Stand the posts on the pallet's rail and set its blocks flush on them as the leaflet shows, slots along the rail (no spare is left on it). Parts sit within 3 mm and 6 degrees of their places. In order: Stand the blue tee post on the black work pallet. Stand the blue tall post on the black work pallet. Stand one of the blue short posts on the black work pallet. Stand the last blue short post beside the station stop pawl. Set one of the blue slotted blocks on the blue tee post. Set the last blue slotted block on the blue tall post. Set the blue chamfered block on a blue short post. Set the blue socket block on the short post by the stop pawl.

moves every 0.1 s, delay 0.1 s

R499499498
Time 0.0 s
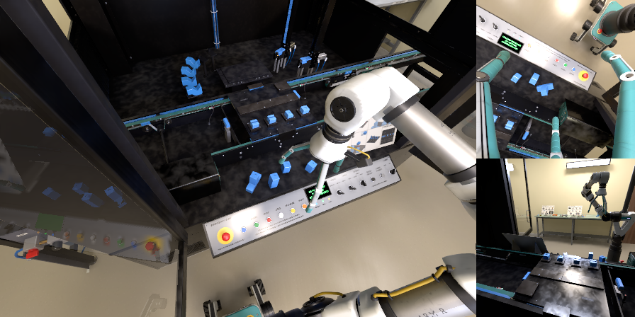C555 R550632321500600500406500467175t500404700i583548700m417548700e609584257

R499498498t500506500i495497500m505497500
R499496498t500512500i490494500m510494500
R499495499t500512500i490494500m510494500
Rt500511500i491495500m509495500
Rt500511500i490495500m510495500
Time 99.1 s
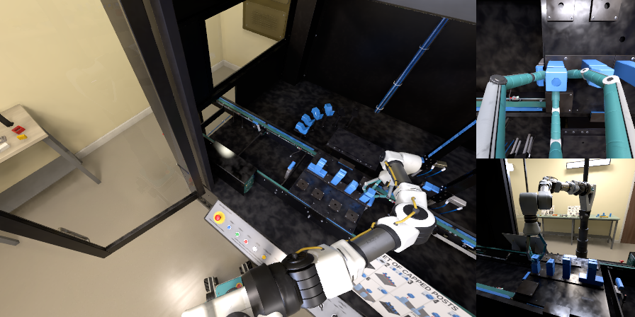C555 R680755367500600499465501594035t500475700i524514700m483510699e627655294

R500505498
R499505498
R498504497i487488496m506494498
R498503497
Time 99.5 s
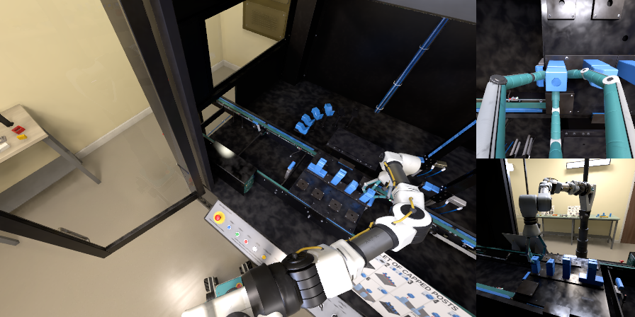C555 R681757368500600499465501594035t500475700i524514700m483510699e627657295

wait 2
Rt501514496i486487495m508494497
Rm507495497
Ri485486494m509493496
Rt501515496i483485494m511492496
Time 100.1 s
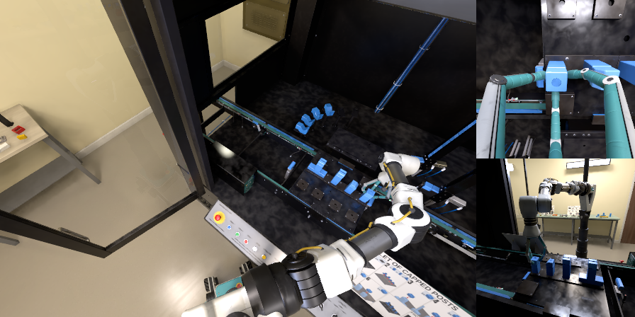C555 R681758368500600499465501594035t500475699i523514699m483509699e627658296

Rt500507498i491492497m506496498
Rt500501500i500500501m500500501
Rt500499500i501501500m499501500
Rt500499500i501501500m498501500
Rt500498500i502500500m498501500
Rt500497500i502501500m497501500
Rt500492500i507503500m490506500
Rt500487500i511506500m485509500
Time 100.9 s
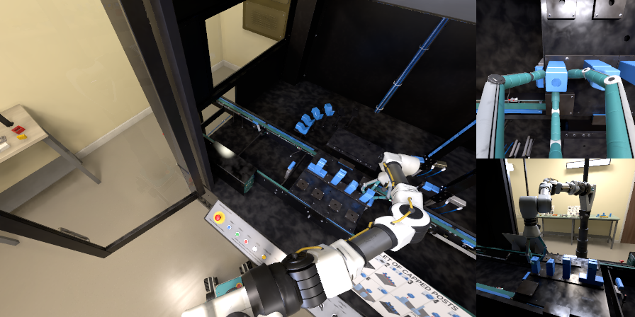C555 R681758368500600499465501594041t500472700i526516700m480511699e627658296

Rt500485500i514507500m483510501
Rt500484500i515508500m484509500
Ri509505500m489506500
Ri503502500
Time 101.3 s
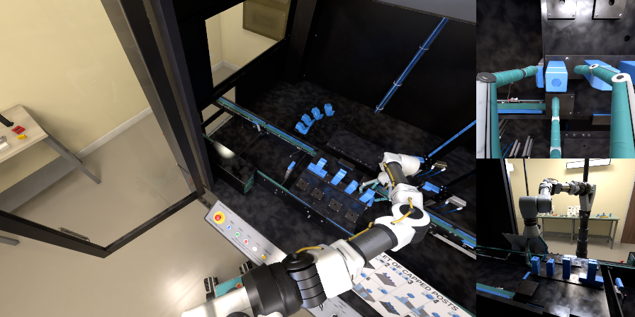C555 R681758368500600499465501594085t500451700i544526700m459524700e627658296

hold
hold
R498494497
R498487497
R496477497
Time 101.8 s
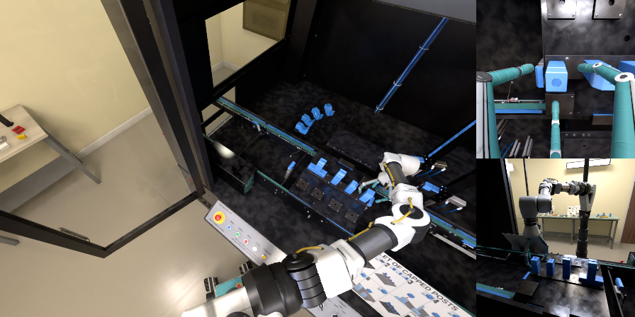C555 R681758368500600499465501594090t500449700i545526700m456525700e627657295

R493467497
R483461495501500500500
R468461491
R452467486
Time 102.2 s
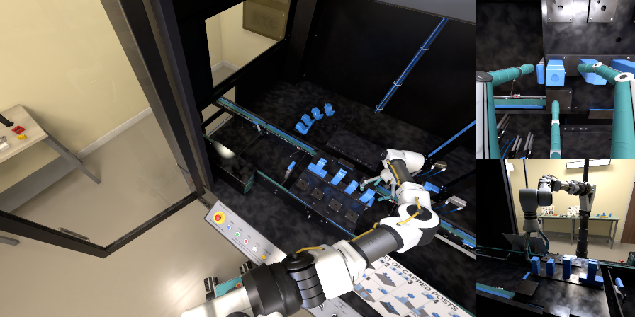C555 R678748367500600500465500594090t500449700i545526700m456525700e628646290

R441476483
R437484482
R436489482
R436490481
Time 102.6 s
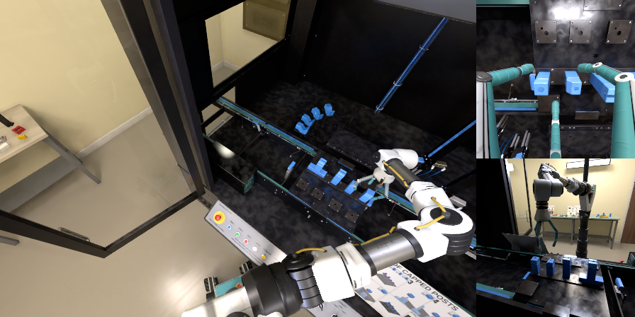C555 R660740363501600500465500594090t500449700i545526700m456525700e628628281

R436490482
R439490483
R445491485
R454493487
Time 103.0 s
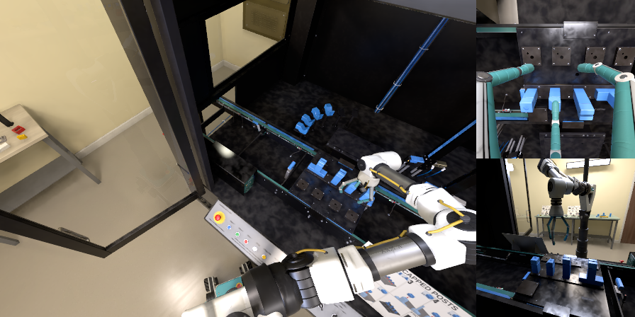C555 R641738358501600500465500594090t500449700i545526700m456525700e626620277

R464494489
R475496492
hold
hold
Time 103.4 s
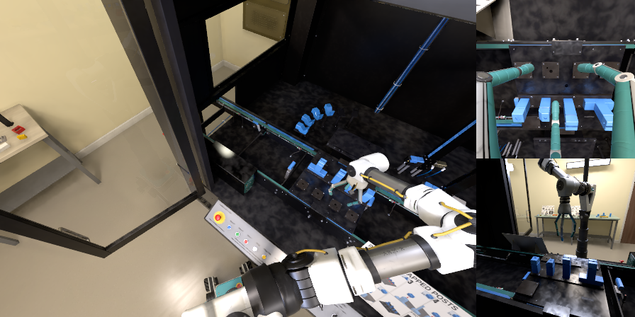C555 R628736354501600500465500594090t500449700i545526700m456525700e624615274

hold
R499499499
hold
hold
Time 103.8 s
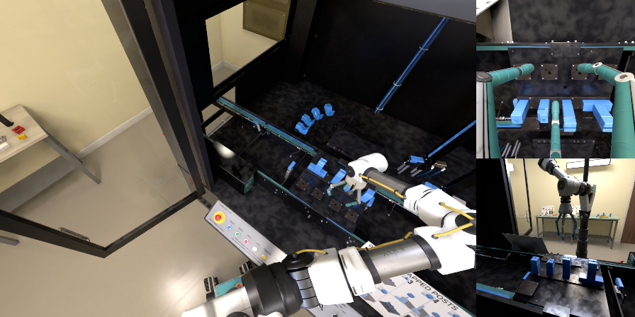C555 R627736354500600500465500594090t500449700i545526700m456525700e624615274

hold
R499499499
R499499500
hold
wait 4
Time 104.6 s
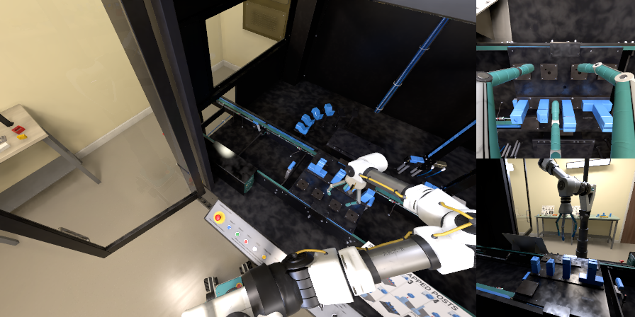C555 R627736354500600500465500594090t500449700i545526700m456525700e624615274

hold
hold
hold
hold
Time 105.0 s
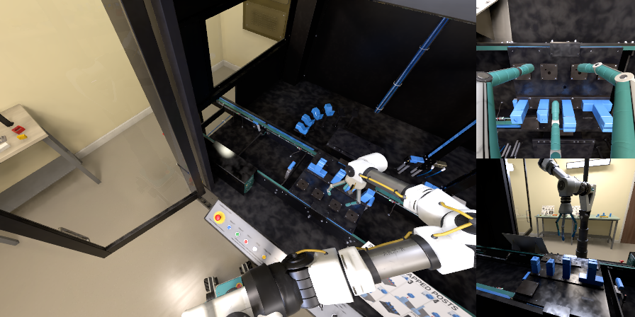C555 R627736354500600500465500594090t500449700i545526700m456525700e624615274

hold
hold
hold
hold
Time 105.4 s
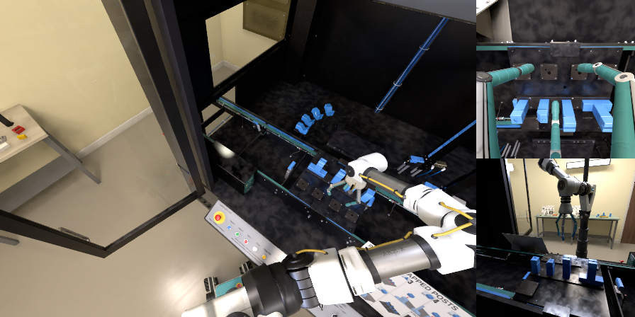C555 R627736354500600500465500594090t500449700i545526700m456525700e624615274

done
